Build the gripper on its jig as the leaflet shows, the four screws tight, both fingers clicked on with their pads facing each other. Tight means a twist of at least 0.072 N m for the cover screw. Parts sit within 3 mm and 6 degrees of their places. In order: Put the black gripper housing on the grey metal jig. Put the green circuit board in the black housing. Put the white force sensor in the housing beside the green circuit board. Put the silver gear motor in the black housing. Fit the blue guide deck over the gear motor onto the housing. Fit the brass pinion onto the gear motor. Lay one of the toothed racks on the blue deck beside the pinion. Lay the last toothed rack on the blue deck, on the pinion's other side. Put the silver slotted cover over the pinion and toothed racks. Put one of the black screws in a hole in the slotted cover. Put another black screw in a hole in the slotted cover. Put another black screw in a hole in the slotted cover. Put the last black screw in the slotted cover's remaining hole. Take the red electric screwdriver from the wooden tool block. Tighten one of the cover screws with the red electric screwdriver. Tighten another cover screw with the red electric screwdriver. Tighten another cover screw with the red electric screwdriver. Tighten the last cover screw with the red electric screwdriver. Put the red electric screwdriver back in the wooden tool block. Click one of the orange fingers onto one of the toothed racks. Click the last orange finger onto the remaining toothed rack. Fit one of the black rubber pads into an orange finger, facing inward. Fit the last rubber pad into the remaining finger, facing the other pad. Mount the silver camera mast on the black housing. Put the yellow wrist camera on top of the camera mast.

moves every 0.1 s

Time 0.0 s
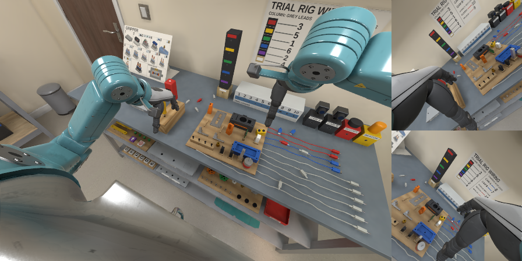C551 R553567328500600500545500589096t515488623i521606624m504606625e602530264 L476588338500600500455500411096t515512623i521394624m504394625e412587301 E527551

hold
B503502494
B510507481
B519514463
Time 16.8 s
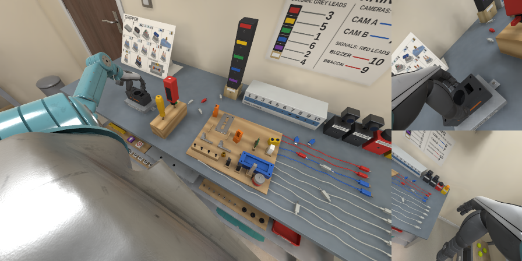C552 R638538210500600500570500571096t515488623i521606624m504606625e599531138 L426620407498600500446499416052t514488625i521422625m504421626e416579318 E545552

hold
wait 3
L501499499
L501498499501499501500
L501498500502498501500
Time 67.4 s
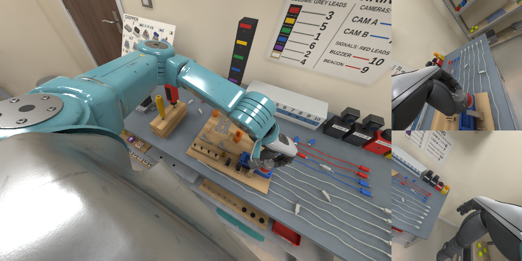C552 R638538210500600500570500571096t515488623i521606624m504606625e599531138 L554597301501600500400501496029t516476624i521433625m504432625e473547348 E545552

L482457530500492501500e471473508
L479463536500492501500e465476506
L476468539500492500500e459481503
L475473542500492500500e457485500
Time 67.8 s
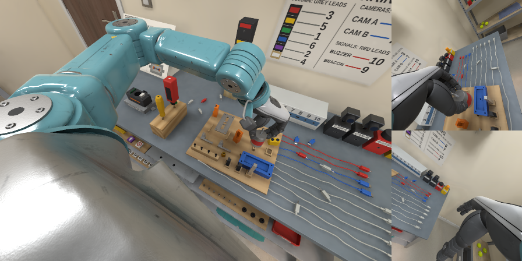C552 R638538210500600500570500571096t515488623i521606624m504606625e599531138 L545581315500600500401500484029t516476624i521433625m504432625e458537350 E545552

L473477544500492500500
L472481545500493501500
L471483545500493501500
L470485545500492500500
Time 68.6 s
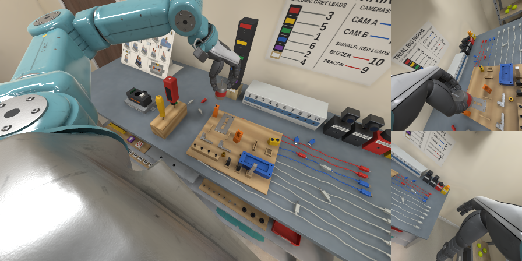C552 R638538210500600500570500571096t515488623i521606624m504606625e599531138 L521569350500600500407500464029t516476624i521433625m504432625e425533342 E545552

L461493540500492500500
L460494539500492500500
L459495537500493500500
L457496536501493501500
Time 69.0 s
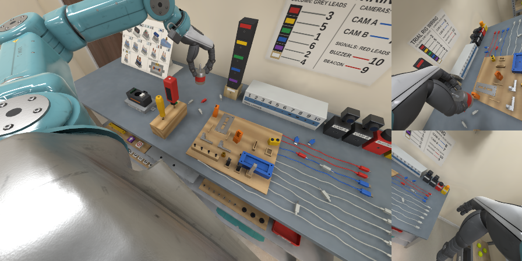C552 R638538210500600500570500571096t515488623i521606624m504606625e599531137 L502566369501600499412500453029t516476624i521433625m504432625e414533335 E545552

L455497534501492501500
L454498532500492500500
L453498530500492500500
L452499529500492501500e485501487
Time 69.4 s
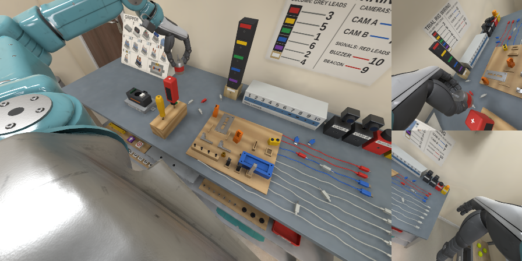C552 R638538210500600500570500571096t515488623i521606624m504606625e599531137 L483565383501600500418500443029t516476624i521433625m504432625e406532328 E545552

L451500527500492501500e487503488
L451501525500492500500e488503488
L450504524501492500500e489502488
L449508522501492500500
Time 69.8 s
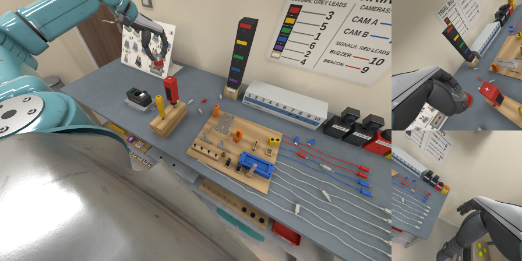C552 R638538210500600500570500571096t515488623i521606624m504606625e599531138 L464566392501600499424500435029t516476624i521433625m504432625e401533323 E545552

L450513520500492501500
L451518518500493501500
L454525517500493501500
L458532515500492500500
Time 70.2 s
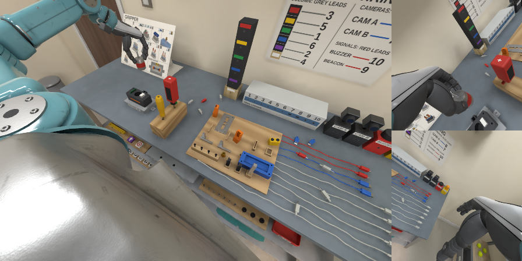C552 R638538210500600500570500571096t515488623i521606624m504606625e599531138 L441574402500600499433500426029t516476624i521433625m504432625e398534319 E545552

L464538513501492500500
L471543510501492500500
L479544507500493501500
L487541505500494501500
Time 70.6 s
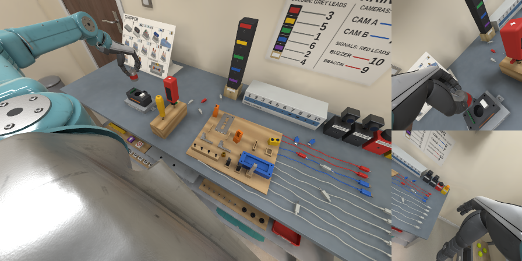C552 R638538210500600500570500571096t515488623i521606624m504606625e599531138 L428592406500600500441500419029t516476624i521433625m504432625e398534319 E545552

L492536503500495500500
L495530501500495500500
L498523501
L500515501501498500500
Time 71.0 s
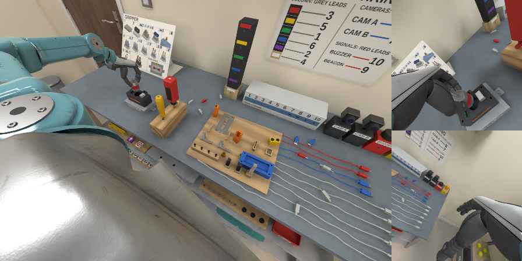C552 R638538210500600500570500571096t515488623i521606624m504606625e599531138 L425604407500600499447500415029t516476624i521433625m504432625e399535321 E545552

L499509500
L500504499500500500500
L500501500
hold
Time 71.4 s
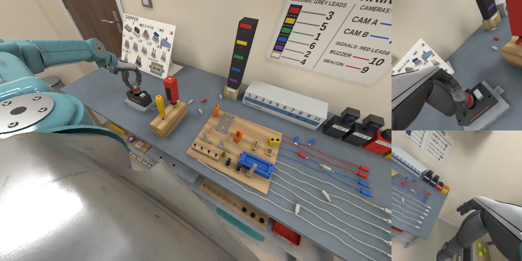C552 R638538210500600500570500571096t515488623i521606624m504606625e599531138 L425608407500600500447500415029t516476624i521433625m504432625e400536322 E545552

L500500500
hold
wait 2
L501500500500500501500
L501502499501500502500
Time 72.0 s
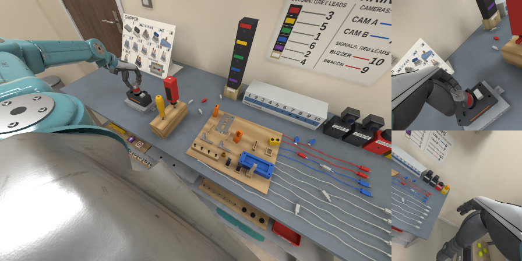C552 R638538210500600500570500571096t515488623i521606624m504606625e599531138 L425608407500600500447500415029t516476624i521433625m504432625e400536322 E545552

L501503499501500502500
L501503499501500502500
L501504500501500502500
L501504499501500503500
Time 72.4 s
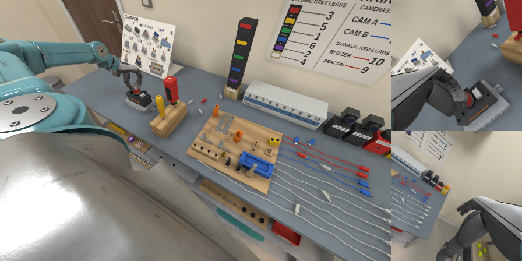C552 R638538210500600500570500571096t515488623i521606624m504606625e599531138 L426610407497600501447499415029t516476624i521433625m504432625e400536322 E545552

L501504499
L500502500
L500502501
hold
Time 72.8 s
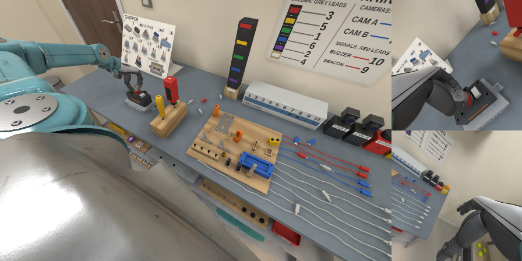C552 R638538210500600500570500571096t515488623i521606624m504606625e599531138 L426611407495600502447499415029t516476624i521433625m504432625e400536322 E545552

L500502500
L500503500
L500504500
L500505500
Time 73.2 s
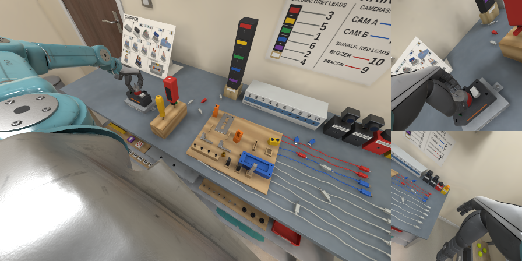C552 R638538210500600500570500571096t515488623i521606624m504606625e599531138 L426613407495600502447499415029t516476624i521433625m504432625e400536323 E545552

L500505499
L500505499
L500504500
L499504500
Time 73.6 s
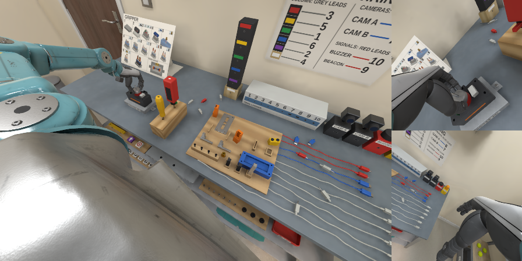C552 R638538210500600500570500571096t515488623i521606624m504606625e599531138 L426615407495600502447499415029t516476624i521433625m504432625e401536323 E545552

L500505500
L500505500
L500505500
L500504500
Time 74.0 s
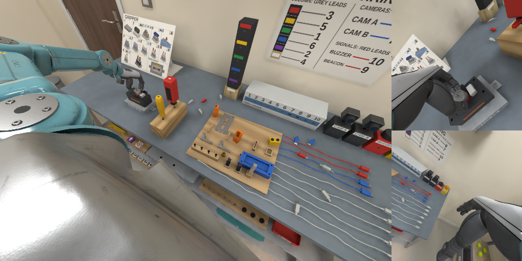C552 R638538210500600500570500571096t515488623i521606624m504606625e599531138 L426617407495600502447499415029t516476624i521433625m504432625e402537324 E545552

L500504500
L500503500
hold
L500500499
